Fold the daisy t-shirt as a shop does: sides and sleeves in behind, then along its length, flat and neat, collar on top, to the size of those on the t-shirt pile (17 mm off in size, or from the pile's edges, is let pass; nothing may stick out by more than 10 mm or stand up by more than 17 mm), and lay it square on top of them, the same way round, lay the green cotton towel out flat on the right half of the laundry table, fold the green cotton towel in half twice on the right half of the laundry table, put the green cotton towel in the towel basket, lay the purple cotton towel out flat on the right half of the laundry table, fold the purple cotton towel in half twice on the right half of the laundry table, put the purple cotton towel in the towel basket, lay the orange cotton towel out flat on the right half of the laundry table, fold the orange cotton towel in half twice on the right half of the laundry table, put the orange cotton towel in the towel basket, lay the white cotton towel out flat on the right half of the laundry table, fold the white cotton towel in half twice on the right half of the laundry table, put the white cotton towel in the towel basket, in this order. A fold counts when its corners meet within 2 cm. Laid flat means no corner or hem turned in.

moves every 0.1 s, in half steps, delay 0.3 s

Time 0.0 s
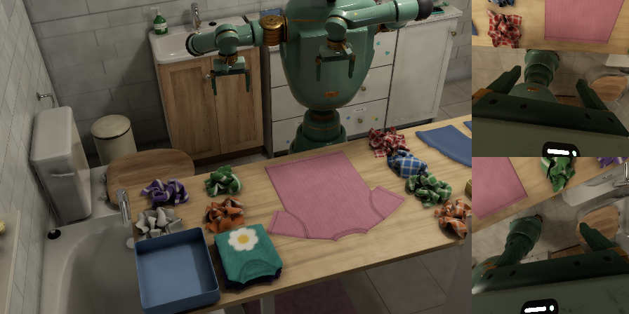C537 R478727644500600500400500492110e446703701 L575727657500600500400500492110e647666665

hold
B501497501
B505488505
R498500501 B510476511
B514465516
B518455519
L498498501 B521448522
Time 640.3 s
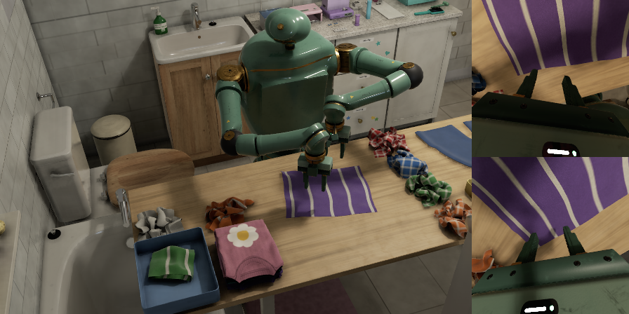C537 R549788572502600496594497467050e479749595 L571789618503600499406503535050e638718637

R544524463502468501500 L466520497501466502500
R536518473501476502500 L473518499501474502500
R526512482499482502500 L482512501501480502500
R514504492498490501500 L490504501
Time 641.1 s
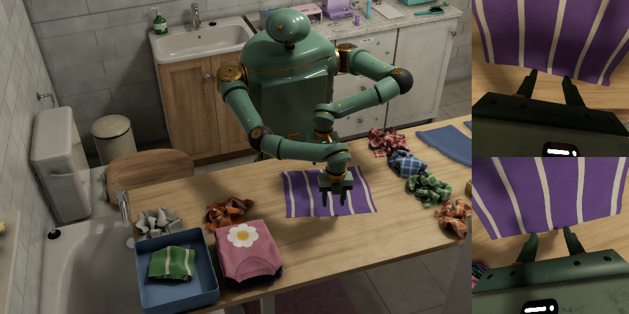C537 R562796560499600501600501502050e503750600 L561796617500600500400500497050e628719631

hold
hold
R501508502 L500510500
R499520504 L500522500
R498530507498502501500 L502534499
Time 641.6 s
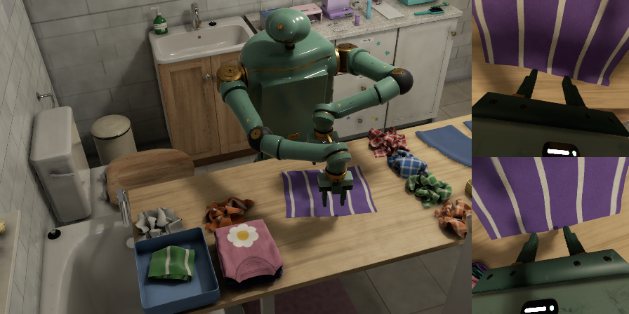C537 R562796560500600501600500502050e503750600 L561796617500600500400500498050e628719631

R496536507498502499500 L504542499
R497532505 L502536499498502501500
R501524502 L499526502
R501518502 L499518502
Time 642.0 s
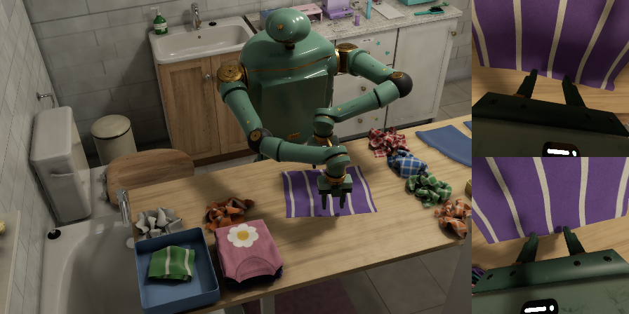C537 R562801560499600500600501501050e502752600 L561801617500600500400500498050e628722631

R499512502 L500512500
R498508501 L500508500
R498506501
L500504500
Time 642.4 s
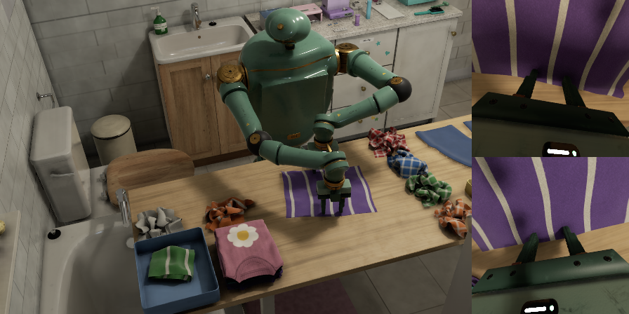C537 R562806561500600500600500501050e501756601 L561807617500600500400500498050e628727630

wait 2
R500504500500502500497 L500504500500500500497
hold
R500504500500500500497
R500504500500500500497 L501504502500500500497
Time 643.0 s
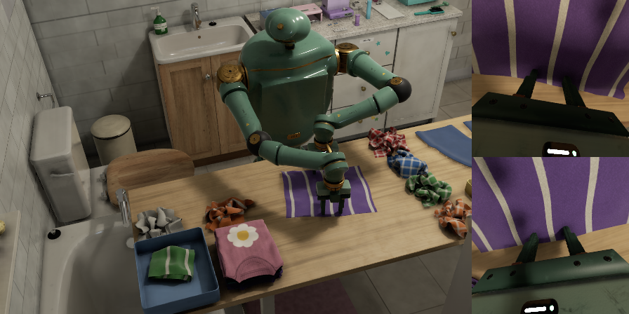C537 R561807561500600499600500501050e501756602 L561807617500600500400500498050e628728630

R498504501500500500497
R499504502500500500497 L500504500500498500497
R499504502500500500497
R500504500502500499497 L500504500500500500497
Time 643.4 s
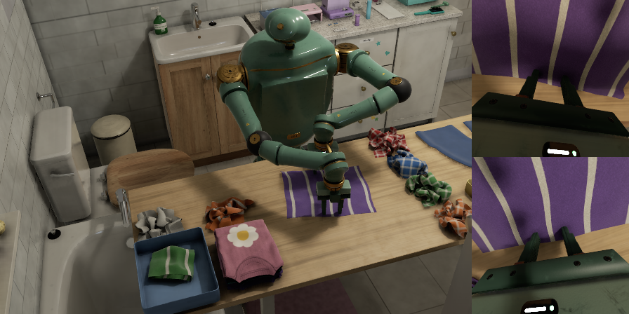C537 R562807561500600499600500501044e501756602 L561807617500600499400500499044e628728630

R500504500502500499497
R500504500500500500497 L501504502500500500497
R501504502500500500497
R499504502500500500497 L501504502500500500497
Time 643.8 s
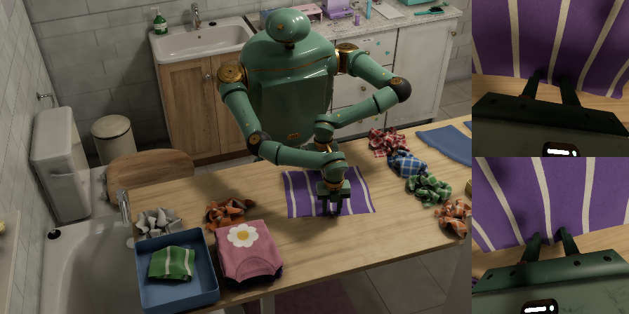C537 R561807561500600499600500501038e501756602 L561807616500600499400500498039e628728630

R499504502500500500497
R500504500500500500497 L502504499502500499497
R500504500502500499497
R500504500502500499497 L500504500500500500497
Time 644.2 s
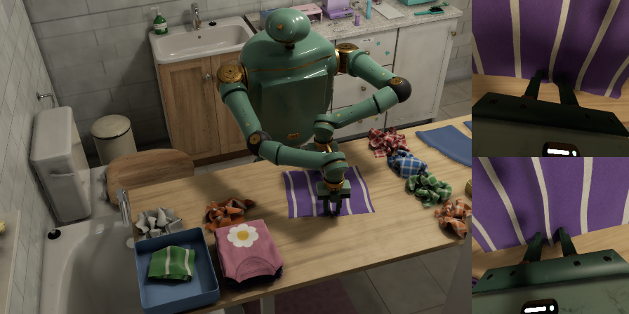C537 R561807561500600499600500501031e501756602 L561807617500600499400500498033e628728630

R500504500500500500497
R501504502500500500497 L501504502500500500497
R499504502500500500497
R498504501500500500497 L501504502500500500497
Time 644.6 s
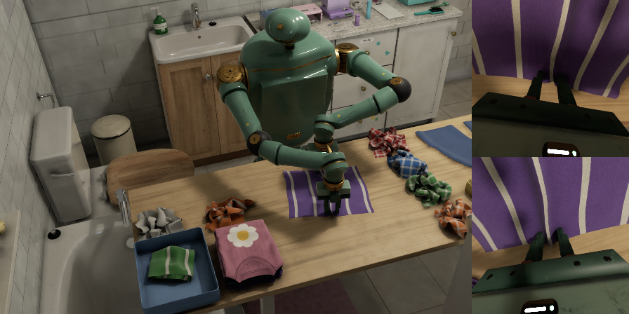C537 R561807561500600499600500501027e501756602 L561807616500600500400500498028e628728630

R498504501500500500497
R500504500502500501497 L502504499500500500497
R500504500502500501497
R501504502500500500497 L501504502500500500497
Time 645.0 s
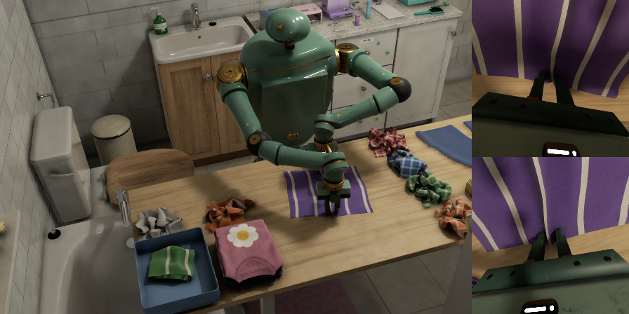C537 R561807561500600499600500501021e501756602 L561807617500600499400500498022e628728630

R498504501500502500497
R498504501500502500497 L501504502502500499497
R498504501500500500497
L500504500500500500497
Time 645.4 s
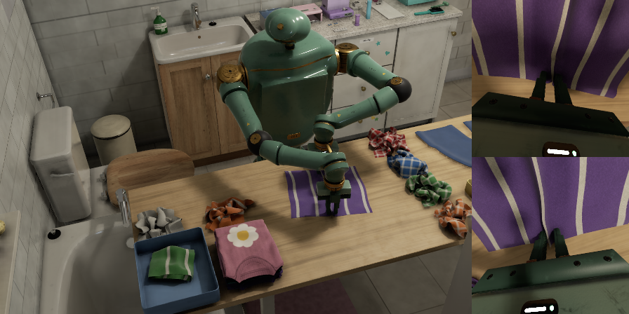C537 R562807561500600499600500501016e502756602 L561807617499600499400499498017e628728630

R500504500500500500497
L501504502500500500497
R500504500500500500497
L502504501500500500497
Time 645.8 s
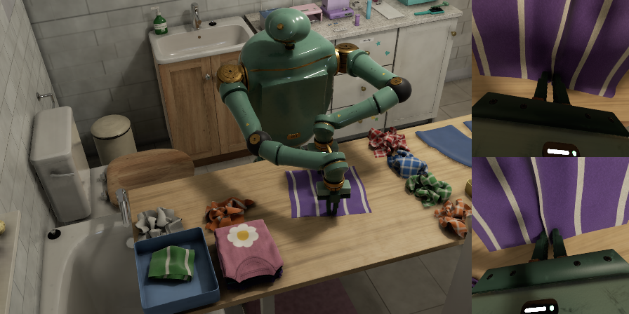C537 R561807561500600499600500501011e501756602 L561807616499600500400499498012e628728630

hold
hold
hold
R500504500500500500507 L501504502502500499497
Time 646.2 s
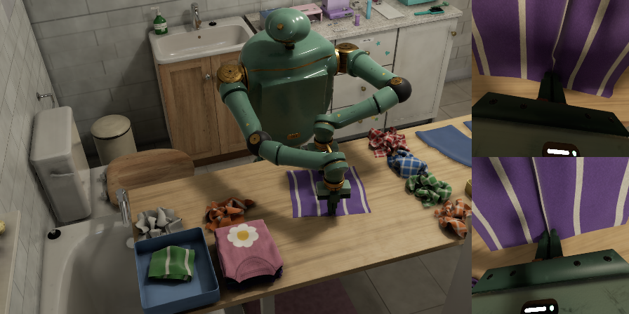C537 R561807561500600499600500501002e501756602 L561807616499600499400499498003e628728630

hold
hold
L501504502500500500507
hold
